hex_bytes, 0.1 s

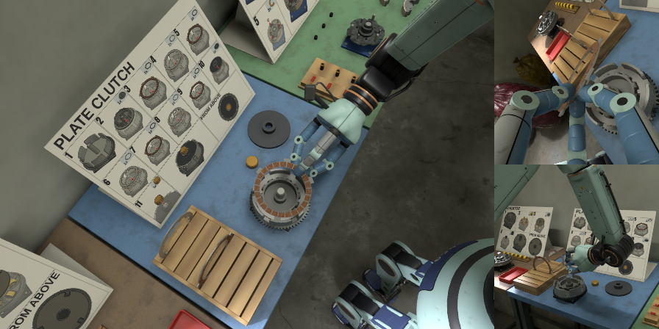R 68 591 251, -66 42 -62, 11 87 47, 0, tips 0 -10 147, 5 4 146, -6 4 146. Base. Camera 747, -5 91 41, 100 6 0

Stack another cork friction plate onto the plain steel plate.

7F984F7F98428998B2FFF800800800800800800800800800800800800
